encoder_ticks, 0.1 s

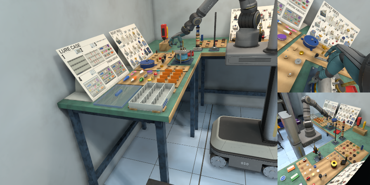R joints -63 18 -48 127 165 1 -125, 493 126 917, 13 21 -97, 97 -23 8, 23, tips 13 15 90, 13 64 91, 5 37 62. Torso joints 531. Base. Camera 167 1428 1223, 40 -82 -42, -91 -39 -11
1326,2254,1497,3489,3925,2059,621,23,13,15,90,13,64,91,5,37,62,531,0,0,2048

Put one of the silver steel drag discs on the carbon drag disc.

1309,2454,1551,3362,3939,2001,828,23,13,14,90,13,65,91,5,37,62,531,0,0,2048
